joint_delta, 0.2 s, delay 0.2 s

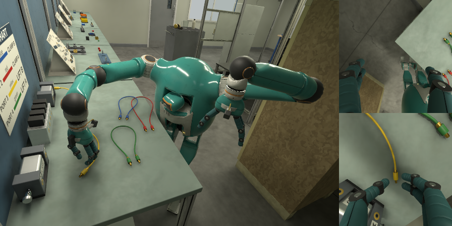R joints 101 43 -67 59 88 -96 -58, 622 -162 75, -1 0 -100, -12 99 0, 26, tips 0 -22 146, 12 21 146, -12 21 147. L joints 127 88 -80 113 -61 100 -35, 398 269 244, 0 0 -100, 0 -100 0, 126, tips 0 75 145, 12 -74 147, -12 -74 147. Torso joints 444. Base. Camera 963 285 629, -79 -31 -53, -43 90 12

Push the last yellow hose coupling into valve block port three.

R484497498498492515492501t500499500i500500500m500500500 L500500500499500500500500
